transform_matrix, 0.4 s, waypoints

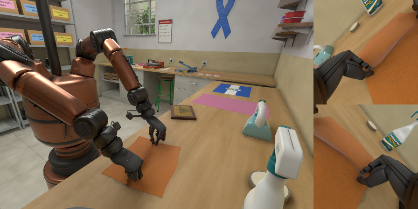R 682 -145 862, -3 14 -99, 98 19 0, 5, tips 13 22 104, 15 41 105, 5 37 62, -8 34 55. L 645 36 863, 2 -14 -99, -98 -18 0, 0, tips 13 -27 105, 15 -41 105, 5 -37 62, -9 -34 56. Camera 932 -417 1246, -50 79 -36, 84 54 2
right matrix: -0.193 0.981 -0.028 0.682 0.970 0.195 0.144 -0.145 0.147 0.000 -0.989 0.862; gripper: 0.005; thumb: 0.013 0.022 0.104; index: 0.015 0.041 0.105; middle: 0.005 0.037 0.062; ring: -0.008 0.034 0.055
left matrix: 0.183 -0.983 0.024 0.645 -0.973 -0.184 -0.140 0.036 0.143 0.002 -0.990 0.863; gripper: 0.000; thumb: 0.013 -0.027 0.105; index: 0.015 -0.041 0.105; middle: 0.005 -0.037 0.062; ring: -0.009 -0.034 0.056

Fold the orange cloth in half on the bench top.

right matrix: -0.193 0.981 -0.033 0.681 0.970 0.196 0.143 -0.145 0.147 -0.004 -0.989 0.855; gripper: 0.004; thumb: 0.013 0.024 0.104
left matrix: 0.184 -0.983 0.019 0.645 -0.973 -0.185 -0.138 0.037 0.140 0.006 -0.990 0.858; thumb: 0.015 -0.053 0.095; index: 0.019 -0.018 0.093; middle: 0.005 -0.037 0.058; ring: -0.009 -0.034 0.051
